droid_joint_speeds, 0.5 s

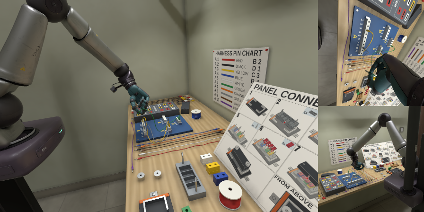R joints -14 39 31 99 -62 66 18, 476 142 145, -6 -85 -53, 66 37 -66, 0, tips 18 37 106, 19 53 108, 6 45 63, -10 43 56, -22 42 51. Torso joints 663. Base. Camera 482 -495 405, 13 93 -35, 98 -18 -12

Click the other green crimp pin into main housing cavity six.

[-0.42, 0.11, -0.21, -0.04, -0.23, 0.23, 0.93, 1.00, 0.000, 0.000, 0.000, 0.000, 0.000, 0.000, 0.000, 0.000, 0.000, 0.000, 0.000, 0.000, 0.000, 0.000, 0.000, 0.000, 0.000, 0.000, 0.000]
